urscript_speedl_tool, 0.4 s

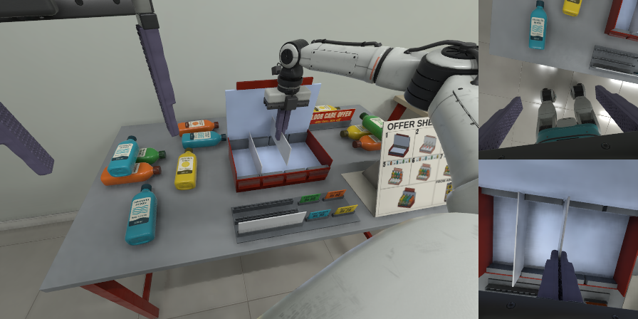R 143 390 539, 0 100 0, 99 0 17, 2. L -151 136 179, 0 100 0, 87 0 50, 128. Base. Head -30 43. Camera 548, 0 68 73, 100 0 0

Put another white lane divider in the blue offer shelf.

speedl(in_tool([0.002, 0.001, 0.023, 0.00, 0.00, 0.00]), a=5) # right
rq_move(255) # right
speedl(in_tool([0.000, 0.000, 0.000, 0.00, 0.00, 0.00]), a=5) # left
rq_move(0) # left
set_base([0.000, 0.000, 0.000])
set_head([0.00, 0.00])
